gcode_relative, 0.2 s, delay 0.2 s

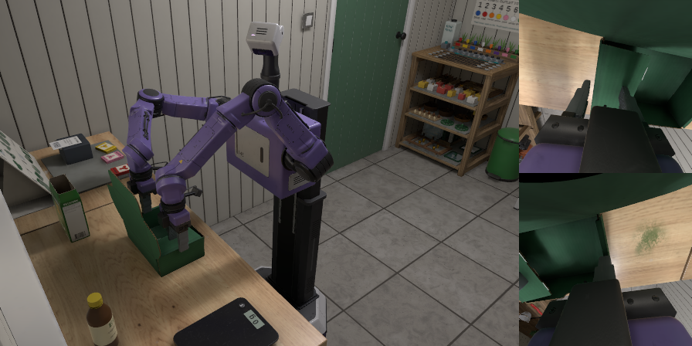R 507 -68 88, 0 -1 -100, 1 -100 1, 0. L 503 137 85, 0 0 -100, 1 -100 0, 55. Base. Camera 903 1035 904, -53 -67 -52, -79 61 1

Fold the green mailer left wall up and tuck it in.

T1 G91 G1 X0.0 Y0.0 Z0.0 A0.0 B0.0 C0.0 S0.2
T2 G91 G1 X-0.2 Y7.8 Z-7.6 A3.0 B0.1 C0.0 S38.2
